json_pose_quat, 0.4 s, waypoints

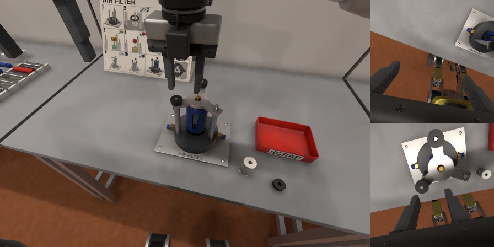R 386 32 225, -1 0 -100, -14 -99 0, 44. L 331 230 315, 0 0 -100, 0 -100 0, 110. Base. Head 5 50. Camera 117 7 422, 64 6 -77, 9 -100 0
{"right": {"position": [0.386, 0.032, 0.225], "rotation": [0.002, 0.997, -0.071, -0.003], "gripper": 0.044}, "left": {"position": [0.331, 0.230, 0.315], "rotation": [0.000, -1.000, 0.000, 0.000], "gripper": 0.110}, "base": [0.000, 0.000, 0.000], "head": [0.086, 0.873]}

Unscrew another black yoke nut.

{"right": {"position": [0.393, 0.051, 0.187], "rotation": [-0.001, 0.998, -0.067, -0.001]}, "left": {"position": [0.332, 0.229, 0.315], "rotation": [-0.001, -1.000, 0.000, 0.000]}, "base": [0.000, 0.000, -0.001], "head": [0.086, 0.871]}
